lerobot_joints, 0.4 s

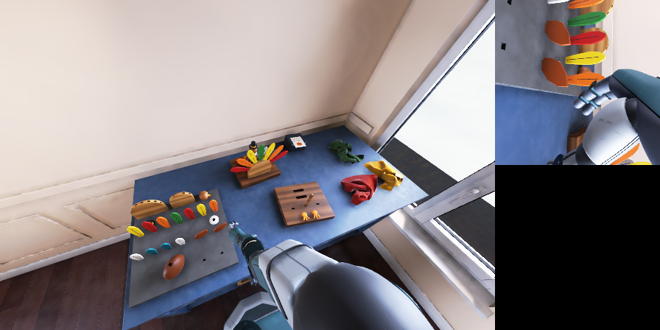R joints -95 29 139 -38 -50, 34 463 151, 42 40 -82, -68 73 0, 74, tips 15 2 125, 21 91 126, 4 91 125. Torso joints 667. Base. Head 70 50. Camera -32 245 855, 22 60 -77, 94 -34 0
{"j1.pos": -95.3, "j2.pos": 29.2, "j3.pos": 139.0, "j4.pos": -37.7, "j5.pos": -49.7, "grip.pos": 77, "thumb_x.pos": 15.2, "thumb_y.pos": 2.5, "thumb_z.pos": 124.6, "index_x.pos": 20.8, "index_y.pos": 90.9, "index_z.pos": 125.7, "middle_x.pos": 4.0, "middle_y.pos": 91.4, "middle_z.pos": 125.2, "t1.pos": 667.4, "forward.pos": 0.0, "left.pos": 0.0, "turn_left.pos": 0.0, "pan.pos": 70.0, "tilt.pos": 50.1}

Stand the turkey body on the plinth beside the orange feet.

{"j1.pos": -95.3, "j2.pos": 29.2, "j3.pos": 139.0, "j4.pos": -37.7, "j5.pos": -49.7, "grip.pos": 77, "thumb_x.pos": 15.4, "thumb_y.pos": 2.1, "thumb_z.pos": 124.5, "index_x.pos": 20.8, "index_y.pos": 91.1, "index_z.pos": 125.7, "middle_x.pos": 4.1, "middle_y.pos": 91.4, "middle_z.pos": 125.7, "t1.pos": 667.4, "forward.pos": -106.7, "left.pos": -0.3, "turn_left.pos": 0.4, "pan.pos": 70.0, "tilt.pos": 50.1}
